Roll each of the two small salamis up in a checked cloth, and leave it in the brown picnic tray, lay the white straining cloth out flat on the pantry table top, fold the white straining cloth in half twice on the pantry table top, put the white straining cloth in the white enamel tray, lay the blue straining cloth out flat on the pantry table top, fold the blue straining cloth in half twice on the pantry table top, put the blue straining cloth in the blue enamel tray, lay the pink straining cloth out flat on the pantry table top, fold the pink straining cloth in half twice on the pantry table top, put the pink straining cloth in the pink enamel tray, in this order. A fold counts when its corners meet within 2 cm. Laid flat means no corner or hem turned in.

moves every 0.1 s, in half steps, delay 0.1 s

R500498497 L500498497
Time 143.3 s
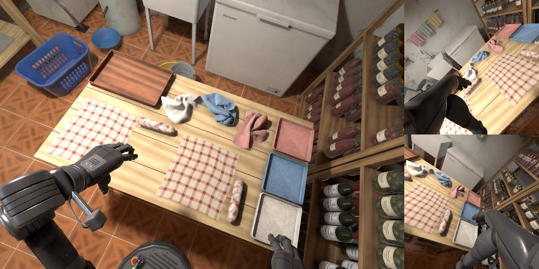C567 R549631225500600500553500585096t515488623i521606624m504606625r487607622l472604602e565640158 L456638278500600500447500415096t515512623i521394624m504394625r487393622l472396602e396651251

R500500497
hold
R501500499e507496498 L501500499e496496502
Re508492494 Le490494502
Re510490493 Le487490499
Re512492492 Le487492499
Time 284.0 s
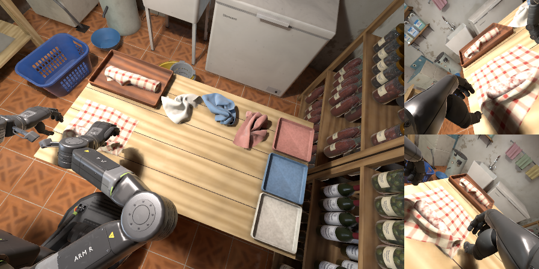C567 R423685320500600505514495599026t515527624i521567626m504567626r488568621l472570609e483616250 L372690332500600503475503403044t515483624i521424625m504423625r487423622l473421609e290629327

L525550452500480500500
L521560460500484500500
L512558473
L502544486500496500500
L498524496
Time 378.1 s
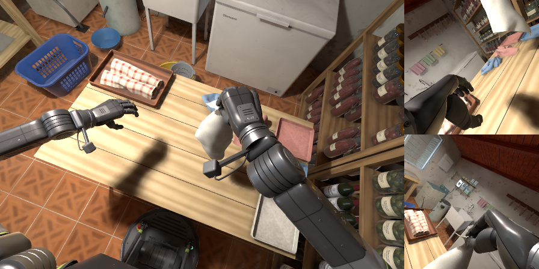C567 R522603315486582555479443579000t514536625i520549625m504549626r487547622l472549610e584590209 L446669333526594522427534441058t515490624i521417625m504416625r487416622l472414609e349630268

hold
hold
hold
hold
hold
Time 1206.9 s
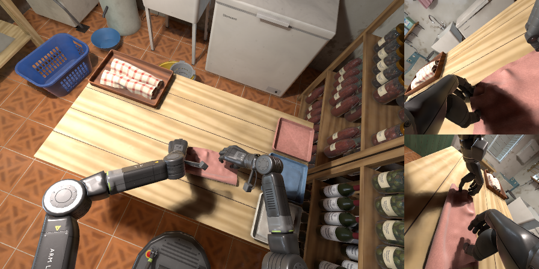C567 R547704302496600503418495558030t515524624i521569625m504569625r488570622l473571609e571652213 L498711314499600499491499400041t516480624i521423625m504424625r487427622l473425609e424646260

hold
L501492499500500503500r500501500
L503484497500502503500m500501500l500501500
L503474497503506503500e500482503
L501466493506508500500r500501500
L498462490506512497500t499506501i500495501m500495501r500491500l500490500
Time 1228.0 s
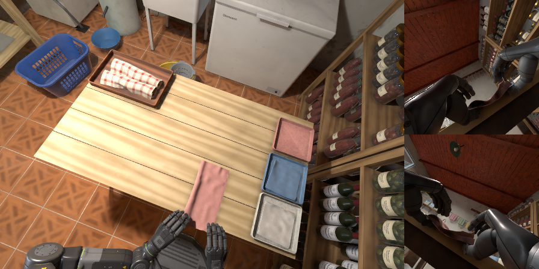C567 R527711238496531595498405531030t516523625i521568625m504567625r488566622l473570609e597685165 L503711246567532567476595479028t515474624i521431625m504432625r487434622l473429609e392692215

Rt499507499i500495500m500495500r500494500l500495500 L499502499t500496500i500503500m500505500r500506500l500505500
R500500500t500507499i500495500m500495500r500494500l500495500 Lt500496500i500503500m500505500r500506500l500505500
R500500500i500495500m500495500r500494500l500495500 L500500500t500496500i500503500m500505500r500506500l500505500
R500500500t500504500i500495500m500495500r500494500l500495500 Lt500496500i500503500m500505500r500506499l500505500
Rt500504500i500495500m500495500r500494499l500495500 Lt500496500i500503500m500505500r500506499l500505500
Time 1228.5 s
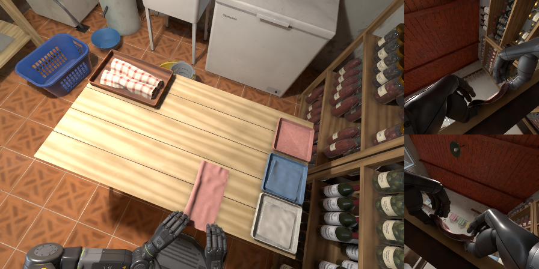C567 R527711238496531595498405531015t515530624i521560625m504559625r488557622l473562609e597685164 L503711246567532567476595479016t515469624i521435625m504440625r487443622l473437609e391692215

Rt500504500i500495500m500495500r500494499l500495500 Lt500496500i500503500m500505500r500506500l500505500
Rt500505500i500495500m500495500r500494500l500495500 Lt500496500i500504500m500505500r500505500l500505500
Rt499506500i500495500m500495500l500495500 Lt500496500m500505500r500504500l500505500
Rt499506500i500494500m500495500l500495500 Lt500495500i500504500m500505500l500505500
Rt499507500i500494499m500495500l500495500 Lt500495500i500504500m500505500l500505500
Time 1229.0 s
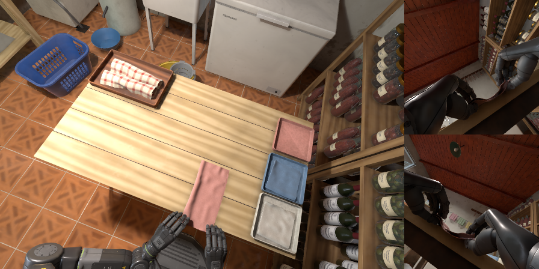C567 R527711238495531595498405531004t516533625i521553626m504552625r487548622l473554609e597685164 L503711246567532567476595479004t515463624i521440625m504447625r487452622l473445609e391692215

Rt500509499 Lt500495500m500505500l500505500
Rt500510499 Lt500493499i500504500
Rt500511498i500497499 Lt500492499i500505500
Rt500512496i499495498m500497498 Lt500497499i500506500
Rt501518494i499492497m501495497 Li500507499
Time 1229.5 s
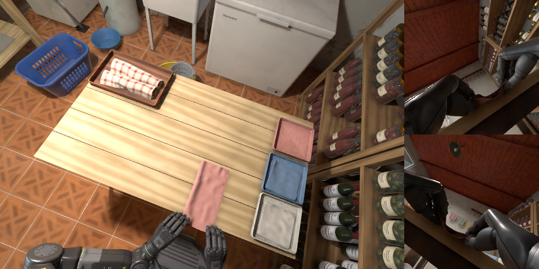C567 R527711237495531595498405531000t516535627i521550626m504548626r488547622l473549609e597685164 L503711246567532567476595479000t515461626i521444626m504450627r487453622l473451609e391692215

Rt501522492i499489496m501494497 Li500508498
Lt500493498i500504499
Lt501487496i500505498m501505497
Lt501481494i499508497m501506497
Lt501479492i499509496m501507496
Lt501479493
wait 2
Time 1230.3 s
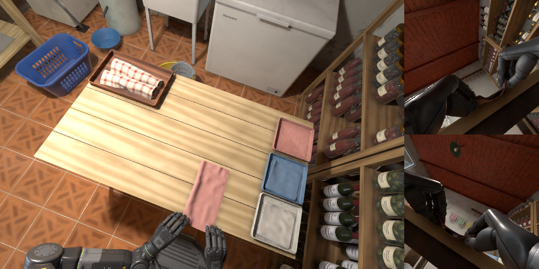C567 R527711237495531595498405531000t516536626i523549625m504548626r488547622l473549609e597685164 L503711246567532567476595479000t515462626i521446626m504450627r487453622l473451609e391692215

R505490507494500503500 L502492504494500503500
R505480510486500506500 L502482507486500506500
R503470514478502509500 L500470511478498509500
R505466518474500511500 L502466513472498510500
R505468518471500511500t501517495i498493498m500496498 L506466517471500511500
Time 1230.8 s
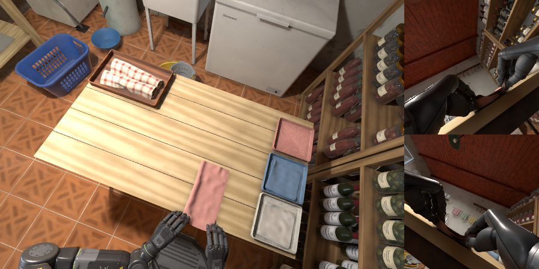C567 R527707239494541591503409541000t515536626i523549625m504548626r488547622l473549609e600683164 L503708247565543563472590468000t515462626i521446626m504450627r487453622l473451609e389690216

R508468521471500511500t500513496i498495498m500497498e522464512 L508466521471500511500e495478526
R508468524471500511500 L509466525471500511500e501476534
R511468526471500511500 L509470525471500511500
R509470525469500513500 L511470526471500511500
R509470525469500513500 L509470525469500513500
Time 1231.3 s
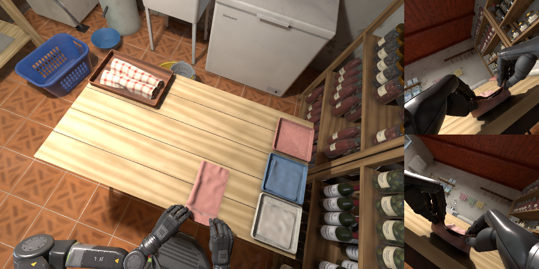C567 R529701244489563577511424564000t515537626i522550626m504548626r488547622l473549609e605674166 L505700252560563549464576446000t515461626i521446626m504450627r487453622l473451609e388685222

R511474526471500511500 L511472526469500513500
R514476529471500511500 L511478529469500513500
R513482531471500511500e512450525 L513484531469498513500
R513486533471500511500t501514496 L513488533471498511500
R513490536469500510500t501513497 L514490535471500511500
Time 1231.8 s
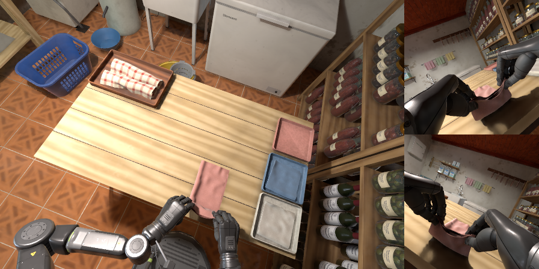C567 R531696251481579559518444581000t515537626i522550626m504548626r488547622l473549609e608663171 L508695259552580530457555428000t515461626i521446626m504450627r487453622l473451609e392677233

R511492535468500511500t501514496 L514490535469500513500
R511490535469500513500t501515495i498492497m501495498 L511490535469500513500
R514490535469500513500t501517495i498491497 L511490535469500513500e526458540
R514490535471500511500t501518493i498490496 L513492533471500511500e527458539
R514494535471500511500t502520493i499490496m500494497 L514492535471498511500
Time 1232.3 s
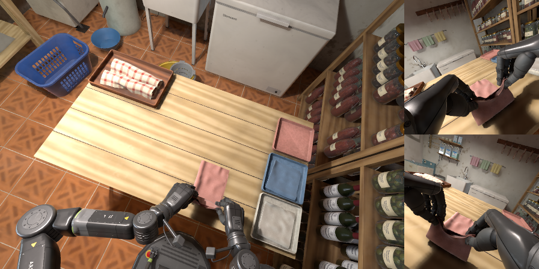C567 R534694260472589535522470593000t515537626i521550626m504548626r488547622l473549609e610652177 L511694268543590507453529417000t515461626i521446626m504450627r487453622l473451609e399668244

R516500539471500511500t502519493m500495497e494456527 L514500540471498511500
R517506546471500511500t502520493m500495497 L517504546472500512500
R519512550472500510500t502521492i499491496 L519512550472500512500
R518516552474500511500 L519516553474500511500
R519518553474500511500t502521493 L518520554472498510500
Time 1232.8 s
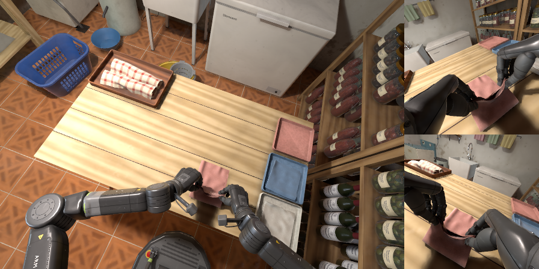C567 R538696271464592512524497597000t514536626i521549625m503548626r488547622l473549609e607643185 L515696279533593484452502412000t515461626i521446626m504450627r487453622l473451609e408661251

R518520552474500511500 L519520553474498511500
R518520552475500509500 L518520552475500509500
R516522547479500508500e462500544 L518520549479500508500
R513518536485502505500t502517495i500493498m501496498 L513520536486500506500
R507512522492502503500t501513496i500495498m501497498 L509512522493500505500
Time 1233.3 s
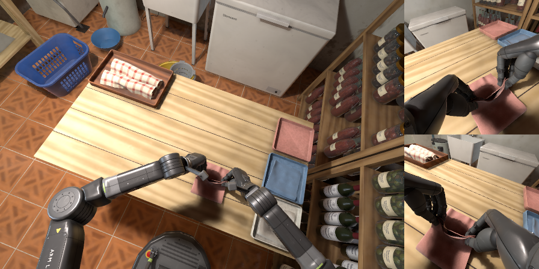C567 R543702284456589492523520595000t514536626i521549625m503548626r488547622l473549609e599641195 L520702292526590464453479414000t515461626i521447626m504450627r487453622l473451609e421659256

R503504508496500502500 L503506508
Rm500496499 L499500501500498500500
Ri499494498 L499498499
hold
hold
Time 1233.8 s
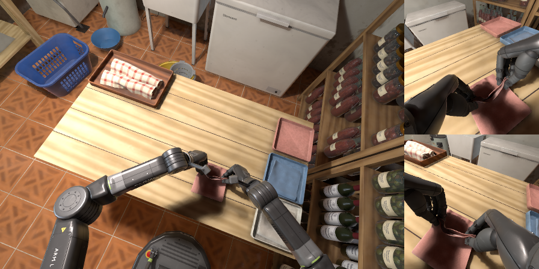C567 R543703286455589489523523595000t515537626i522550626m503548626r488547622l473549609e597642198 L520703294525589462453476415000t515461626i521447626m504450627r487453622l473451609e425659256

Rm501497498
hold
R498498496 L498496496
hold
R498498496 L498498496
hold
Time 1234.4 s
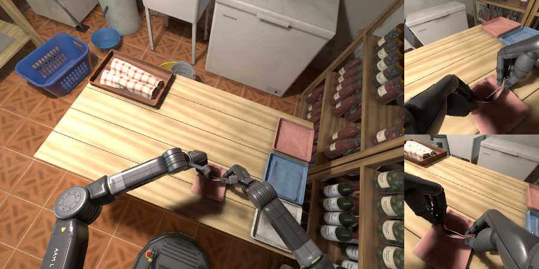C567 R543703285455589489523523595000t515537626i522550625m504548626r488547622l473549609e597642198 L520703293525589462453477415000t515461626i521447626m504450627r487453622l473451609e425659256

hold
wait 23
R502500504 L502502504
R505504510499500501500 L505506510497500500500
R506510517496500502500 L506510517496500502500
R508512521496500502500 L506512520496500502500
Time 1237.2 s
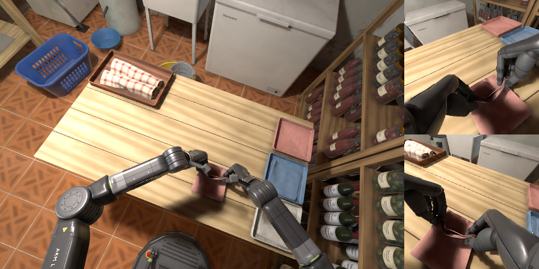C567 R544704287454588489523524594000t515537626i522550625m504548626r488547622l473549609e596642198 L521704295525589461454475415000t515461626i521447626m504450627r487453622l473451609e426659256

R508512524496500502500 L508514521496500502500
R509512522496500502500 L509512522496500502500
R506508517 L506508517
R505504510499500501500 L505504510499500501500
hold
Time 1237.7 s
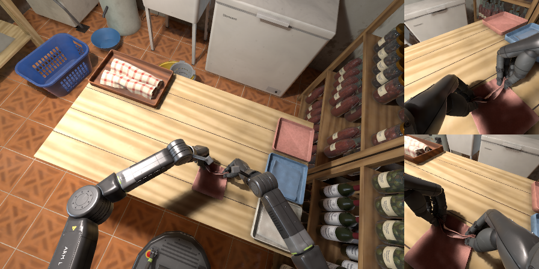C567 R546707293453587485522528593000t515537626i522550625m504548626r488547622l473549609e591645202 L523708300523588458454472416000t515461626i521447626m504450627r487453622l473451609e433659257

R500498500 L500498500
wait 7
R500498497
hold
hold
hold
hold
Lt501481493m500507496
R500498500501500499500t501507498i499500500m500502499r499505500l499504500 L500498500501500499500t501488496i500504498m500501498r500495501l499495500
Rt500498499i500509501m500512500r499513500l497512501 Lt500501498i500495499m500490499r500488501l497488501
R500498500t500491499i500516501m500514500r499518501l499517501 Lt500511499i500487500m500487500r500484501l499483501
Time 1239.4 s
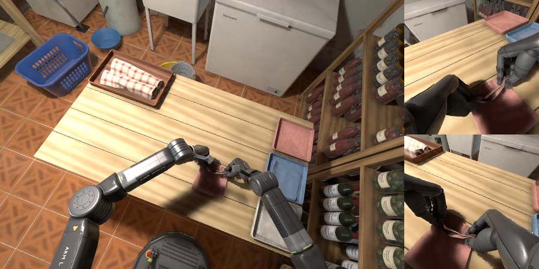C567 R546708293453587485522528593000t515537626i522550626m504549626r487548622l473550609e590646203 L523708301523588458454472416000t515461625i521446626m504450627r487452622l473451609e434659257

R500498500503500500500t500489499i500517500m500514499r501512500l502511500 L501498499503500500500t500513500i500488500m500486499r501489499l501485500
Rm500509499r501509500l502508499 Lt500511500i500491500m500490499r500491499
Rt500497500i500504499m500505500r501504499l501505499 Li500497500m500495499l501496499
Ri500500499 L499498499
hold
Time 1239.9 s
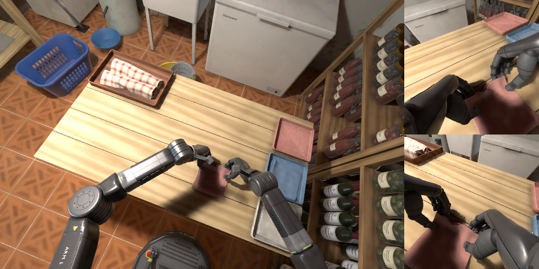C567 R546708294453587487522526594025t515527624i521568626m504566625r488566622l473567609e590646203 L523708301523588459454473416024t515473624i521433625m504434625r487435621l473432610e434660257

Li500501500
L500498497
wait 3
L498498496
hold
L500498497
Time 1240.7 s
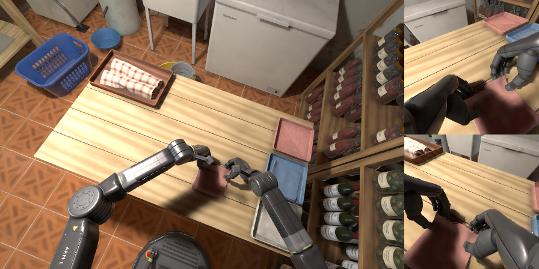C567 R546708294453587487522526594024t515527625i521566625m504567626r488567621l473569609e590646203 L523708301523588459454473416024t515473624i521434626m504433625r487434621l472431609e434660257

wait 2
R503498506506500497500 L503498506506500497500
R506500514510500495500 L506498514510500495500
R509500522517500494500 L508500524517500494500
R510500528520500494500 L510500528521500492500e501498501
R513498531522500491500 L511500529522500491500e501500501
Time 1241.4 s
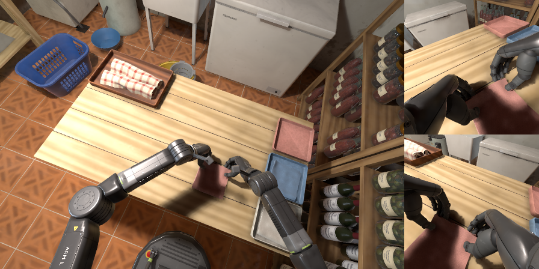C567 R548708297456589492523520595024t515527625i521566625m504567626r488567621l473569609e590647203 L524708304526590464453480414024t515473624i521434626m504433625r487434621l472431609e434660256

R512496528522502491500 L511496529522500491500
R512488522521502492500 L509488522521500492500
R511480515520500494500e507490495 L505478515520500494500
R509468508517500494500 L502468510517500494500
R506462503517500494500 L497462506515500492500
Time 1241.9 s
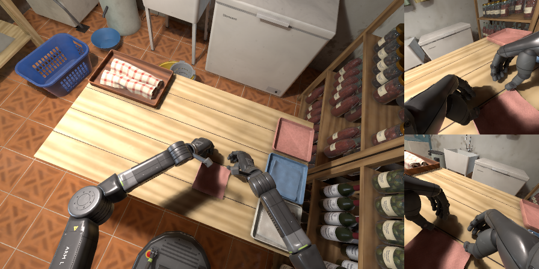C567 R551707304462592509524500597024t515527625i521566625m504567626r488567621l473569609e590646203 L527707312532593481452499412024t515473624i521434626m504433625r487434621l472431609e433660256

R504460498515500495500 L494458503514500494500
R504462493513500495500 L493460499513500495500
R502460489511500497500 L491462495511500497500
R502462486510500495500 L490464491510500495500
R501470487 L491470492507500495500
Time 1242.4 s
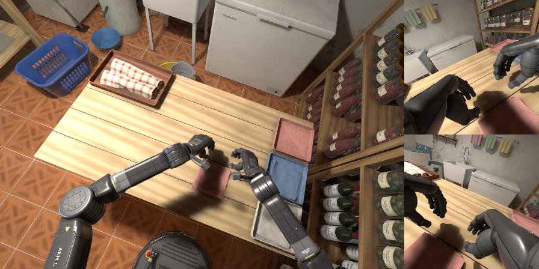C567 R553697304466592520524487596024t515527625i521566625m504567626r488567621l473569609e595643199 L526698313537593493452512413024t515473624i521434626m504433625r487434621l472431609e427659257

R500478492504500498500 L493478493504500498500
R501488496
hold
hold
hold
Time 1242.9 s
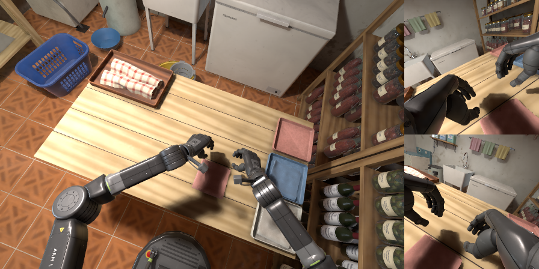C567 R553693303468592524523484596024t515527625i521566625m504567626r488567621l473569609e597641197 L525693312538592496452516413024t515473624i521434626m504433625r487434621l472431609e424658256

L500496497
hold
hold
L499496499
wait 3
R505498488500502497500t500495500i500505500m500505500r500505500l500505500 L500502489502498507500t500506500i500493500m500494500r500493500l500493500
R513496480498502493500t500492500i500508500m500508500r500508500l500508500 L499508480502496513500t500508500i500492500m500492500r500491500l500492500
R522496474497502489500e514482488 L500512470504492520500r500493500
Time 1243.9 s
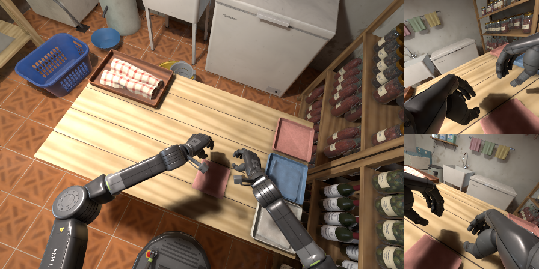C567 R553693303468592524524484596026t515527625i521567625m504567626r488568621l473570609e598641197 L525693312537593496453515413026t515474624i521433626m504432625r487432621l472430609e424658257

R527494471494504486500 L499516466504490522500
R530496468494504486500 L499518463504490525500
R528496466494504486500 L497520465504490525500
R525496464495502485500 L497520468504490525500
R518494462498498485500 L499520472504492522500
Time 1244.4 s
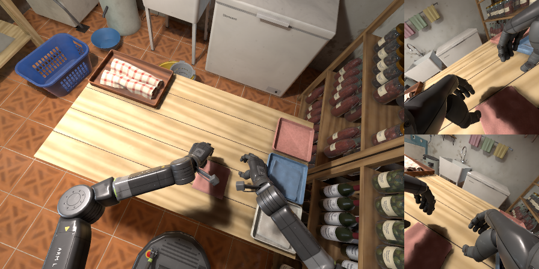C567 R561693295480596520525485596040t515520625i521574625m504575626r488575621l473577609e602637193 L524698304518598501457509410040t515481624i521426626m504425625r487425621l472424609e428658257

R514494458504494484500 L499522475504492520500
R508496456506492484500 L498526476504492517500e524500500
R504496455506492484500 L498530482502494513500e520502499
R498498458505492486500 L498532487500496508500
R499500466504494490500 L498530493
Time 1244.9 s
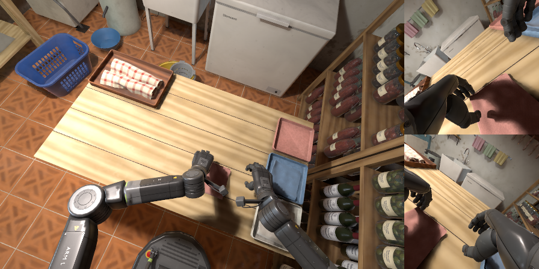C567 R565692285492597523518479596040t515520625i521574625m504575626r488575621l473577609e607636185 L523705298502600505463505407040t515481624i521426626m504425625r487425621l472424609e434658257

R496500478504494493500 L497522497
R498498487
L499500499
R499498499 L499498499
hold
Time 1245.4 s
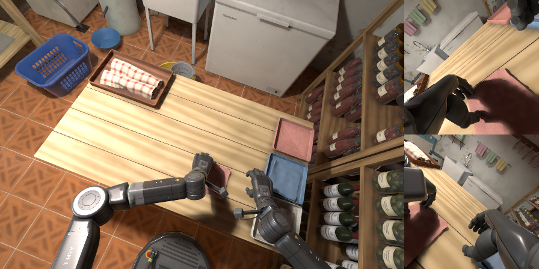C567 R565692280497597525514476596040t515520625i521574625m504575626r488575621l473577609e610637181 L523710298500600504463504407040t515481624i521426626m504425625r487425621l472424609e435660257

hold
hold
hold
L497498500
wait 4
L497488497
L500480494
L505474488
L512476481
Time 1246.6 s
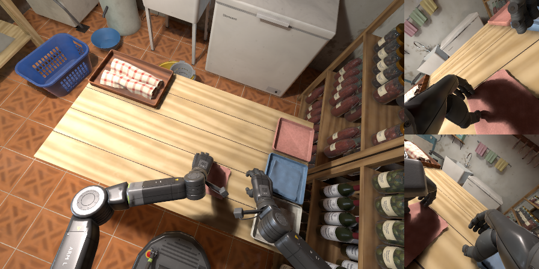C567 R565692280497597525514476596040t515520625i521574625m504575626r488575621l473577609e610637181 L523708297500600504463504407040t515481624i521426626m504425625r487425621l472424609e435659257

L517484472
L523492467
L524496462
L523498464
L520502467
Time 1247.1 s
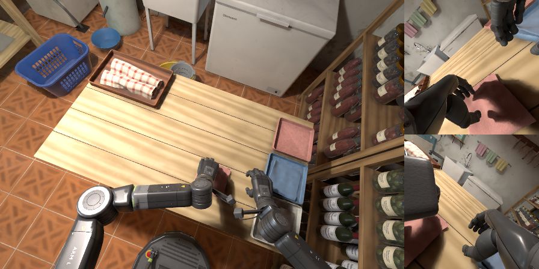C567 R565692280497597525514476596040t515520625i521574625m504575626r488575621l473577609e610637181 L528705290500600504464504407040t515481624i521426626m504425625r487425621l472424609e439659257

L517506472
L511508483e511500500
L502510491
L499506499
hold
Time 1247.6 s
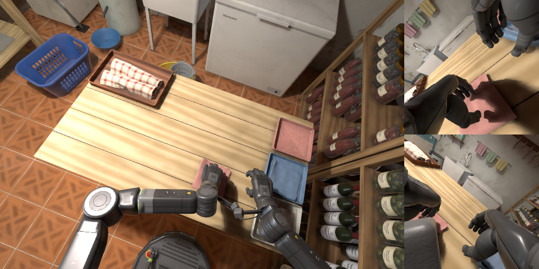C567 R565692280497597525514476596040t515520625i521574625m504575626r488575621l473577609e610637182 L531708285500600504463504407040t515481624i521426626m504425625r487425621l472424609e442660256

hold
hold
L499504499
L497510500
L497514500
L496512499
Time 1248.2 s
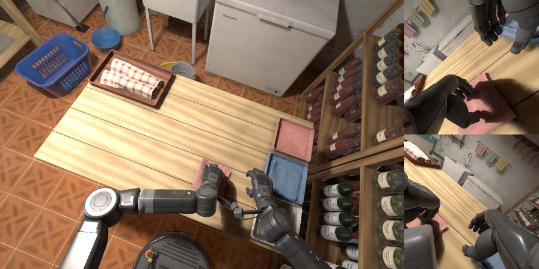C567 R565692280497597525514476596040t515520625i521574625m504575626r488575621l473577609e610637181 L531709285500600504463504407040t515481624i521426626m504425625r487425621l472424609e442661256

L497508497
hold
hold
R497500489503498500500 L494502489
R492500476506498500500 L491500478t500500501
R490500464510496498500e514506473 L486500468
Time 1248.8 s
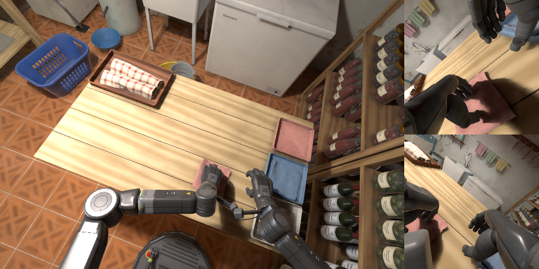C567 R565692280497597526513475596040t515520625i521574625m504575626r488575621l473577609e610637181 L531711285500600504463504407039t515480624i521426626m504425625r487425621l472424609e442662255

R488500457511494497500 L483500462t500502501
R490502452511494497500 L483502460t500503501
R488504454510494498500 L481502458t500504500
R488502457510494498500 L481502458
R487504455510494495500 L480502457t500504500e487502499
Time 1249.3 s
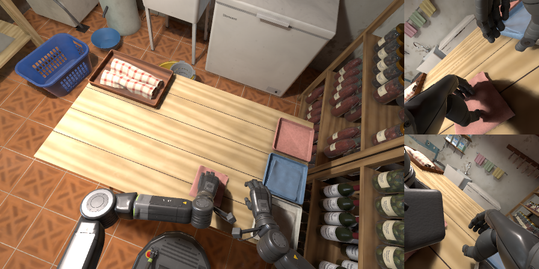C567 R563693269497594534508466594040t515520625i521574625m504575626r488575621l473577609e614640172 L528710276500600505464504407038t515479625i521426626m504425625r487425621l472424609e439664255

R488504454511494497500 L481500458t500504500
R488502454511494497500 L480500460
R487502455510494498500 L480502460
R487504455510494498500 L481502458t500503501
R487504455511496497500e507510466 L481502458
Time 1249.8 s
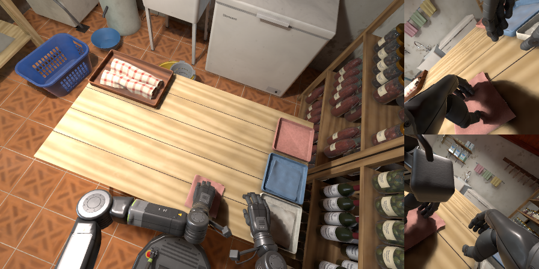C567 R560694258498590543503457590040t515520625i521574625m504575626r488575621l473577609e617645162 L523711266500600505464504407040t515481624i521426626m504425625r487425621l472424609e435665254

R488504454511496497500 L481502458
R488504454511494497500 L481502458
R488504457510494498500 L483502460
R489502465507496498500 L486502468
R492500476504496498500 L489502476
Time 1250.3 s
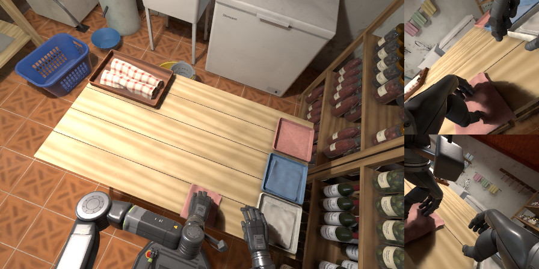C567 R558695247498586551498449586040t515520625i521574625m504575626r488575621l473577609e619648152 L520710257500600505464504407040t515481625i521426626m504425625r487425621l472424609e434668253

R494498489 Lt501503500
hold
L496502499
hold
hold
Lt500502500
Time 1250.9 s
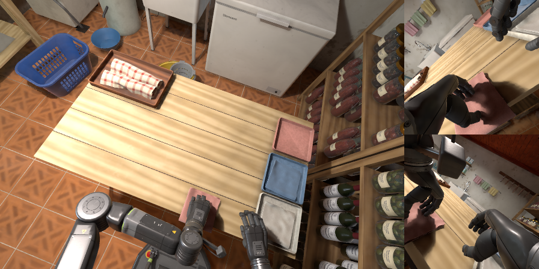C567 R557695244497585553496447585040t515520625i521574625m504575626r488575621l473577609e619648150 L519710254500600504463504407040t515481624i521426626m504425625r487425621l472424609e434668253

hold
R497500500501500499500
hold
R497498500
Lt500501500
hold
R497498500
L497502497
L494502495
L495500493
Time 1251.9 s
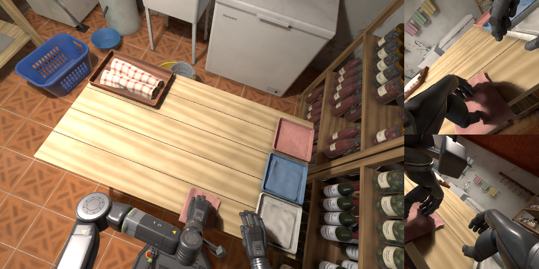C567 R556695244498585553495447584040t515520625i521574625m504575626r488575621l473577609e619649150 L519711253500600504463504407040t515481624i521426626m504425625r487425621l472424609e434669253

hold
hold
hold
hold
R484502491504500501500 L496488496504500498500e500490506
R471506481510498501500 L494476495508502497500
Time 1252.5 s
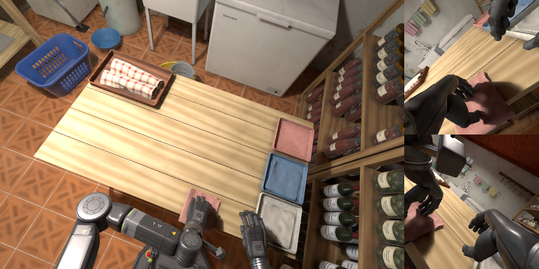C567 R556695244498585553495447584040t515520625i521574625m504575626r488575621l473577609e619649150 L518710253500600504464504407040t515481624i521426626m504425625r487425621l472424609e434669253

R461508475513498501500 L487468493514504494500
R459508476513496501500 L481470491517508491500t500499500
R464508480510496501500 L474478490522512488500
R470506486508498500500 L471486490524516486500
R474506487508498500500e492518509 L470494488522516485500
